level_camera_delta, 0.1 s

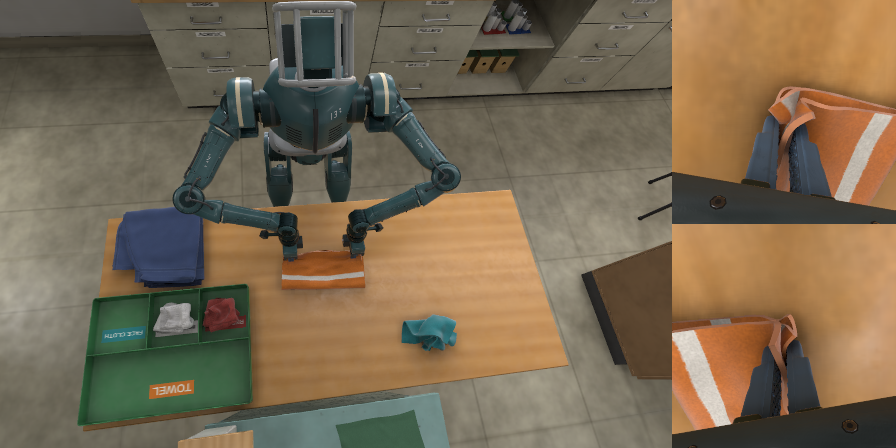R -60 1302 408, 3 98 -21, -12 21 97, 7. L 169 1304 427, 3 98 -21, 12 -22 -97, 10. Base. Camera 1323, 7 92 38, 100 -8 0

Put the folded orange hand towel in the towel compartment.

R499501499500500500493 L501500500500500500495 B500500500
